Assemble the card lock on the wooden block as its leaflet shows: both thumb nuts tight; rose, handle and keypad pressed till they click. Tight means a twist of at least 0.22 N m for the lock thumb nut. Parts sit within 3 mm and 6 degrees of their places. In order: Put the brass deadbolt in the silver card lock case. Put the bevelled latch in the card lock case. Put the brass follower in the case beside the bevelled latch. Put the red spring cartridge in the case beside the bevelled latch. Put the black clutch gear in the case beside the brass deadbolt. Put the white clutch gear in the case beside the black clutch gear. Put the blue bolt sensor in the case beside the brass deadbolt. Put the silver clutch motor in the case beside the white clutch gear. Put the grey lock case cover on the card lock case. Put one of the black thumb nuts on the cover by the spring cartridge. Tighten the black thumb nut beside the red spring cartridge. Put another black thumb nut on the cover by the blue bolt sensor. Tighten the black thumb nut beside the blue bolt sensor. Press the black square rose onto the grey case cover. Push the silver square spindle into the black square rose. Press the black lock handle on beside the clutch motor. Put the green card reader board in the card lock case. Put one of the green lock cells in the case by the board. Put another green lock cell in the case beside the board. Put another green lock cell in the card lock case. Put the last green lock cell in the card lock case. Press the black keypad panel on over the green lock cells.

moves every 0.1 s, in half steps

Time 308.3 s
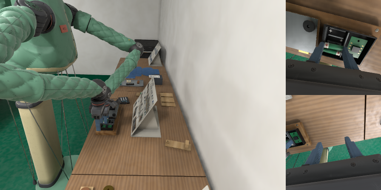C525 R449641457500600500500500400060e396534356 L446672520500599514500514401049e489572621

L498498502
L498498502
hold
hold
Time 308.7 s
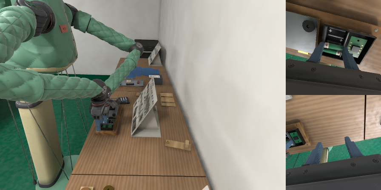C525 R449641457500600500500500400060e396534356 L446672520500599512500512401049e488572623

L498498502500500500514
L498498502500500500505
hold
hold
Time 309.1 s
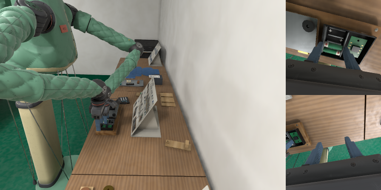C525 R449641457500600500500500400060e396534356 L446672520500599512500512401054e488572623

L498494502
L500476502
L501456506498496500500
L507446528498480500500
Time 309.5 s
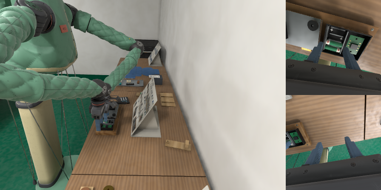C525 R449641457500600500500500400060e396534356 L446666521500599511503511401054e489570624

L516448554498462500500
L528452577498448500500
L534454596498438500500
L539460603498434500500
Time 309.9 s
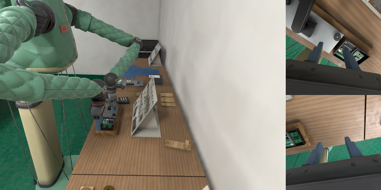C525 R449641457500600500500500400060e396534356 L452657536496600509537510408054e486566647

L539466603498434500510
L540470608498432498500
L539474605498434498500
L539480605498434498500
